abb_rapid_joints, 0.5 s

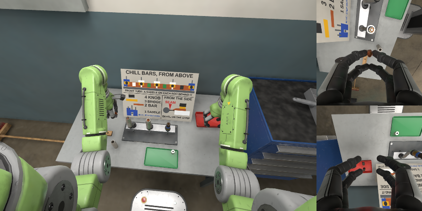R joints 5 -23 79 59 116 153 20, 465 -232 1041, 0 0 -100, -1 100 0, 35, tips 18 -26 146, 18 26 146, -18 26 146, -18 -25 146. L joints 11 -17 71 63 110 159 108, 472 272 1041, 0 -1 -100, -99 -16 0, 9, tips 19 13 146, 18 -12 146, -18 -6 143, -18 6 143. Torso joints 831. Base. Head 5 55. Camera 104 6 1667, 57 5 -82, 9 -100 0
T_ROB_R: MoveAbsJ [5.2,-23.5,79.2,59.1,115.7,152.8,20.2], vmax, fine, tool0;
T_ROB_R: g_MoveTo 35.5;
T_ROB_R: Set_thumb [18.3,-25.5,146.0];
T_ROB_R: Set_index [18.4,26.0,146.2];
T_ROB_R: Set_middle [-18.4,25.8,146.5];
T_ROB_R: Set_ring [-18.4,-25.1,146.2];
T_ROB_L: MoveAbsJ [11.0,-16.8,70.9,62.8,110.3,159.4,108.3], vmax, fine, tool0;
T_ROB_L: g_MoveTo 8.9;
T_ROB_L: Set_thumb [18.8,13.1,145.5];
T_ROB_L: Set_index [18.4,-11.8,145.9];
T_ROB_L: Set_middle [-18.4,-6.3,143.3];
T_ROB_L: Set_ring [-18.4,6.1,143.3];
Set_torso [831.0];
Set_base [0.0,0.0,0.0];
Set_head [4.9,54.9];

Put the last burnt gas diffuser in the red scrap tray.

T_ROB_R: MoveAbsJ [-5.0,-19.7,74.9,60.3,114.4,154.6,28.9], vmax, fine, tool0;
T_ROB_R: g_MoveTo 35.6;
T_ROB_R: Set_thumb [18.3,-25.6,146.0];
T_ROB_R: Set_index [18.4,25.8,145.9];
T_ROB_R: Set_middle [-18.4,25.9,146.4];
T_ROB_R: Set_ring [-18.4,-25.3,146.2];
T_ROB_L: MoveAbsJ [22.2,-7.2,53.7,65.9,120.8,146.8,107.9], vmax, fine, tool0;
T_ROB_L: g_MoveTo 0.0;
T_ROB_L: Set_thumb [18.8,4.8,142.2];
T_ROB_L: Set_index [18.4,-0.8,141.5];
T_ROB_L: Set_middle [-18.4,-1.5,141.0];
T_ROB_L: Set_ring [-18.4,1.3,141.0];
Set_base [0.1,0.0,0.0];
Set_head [5.0,54.9];
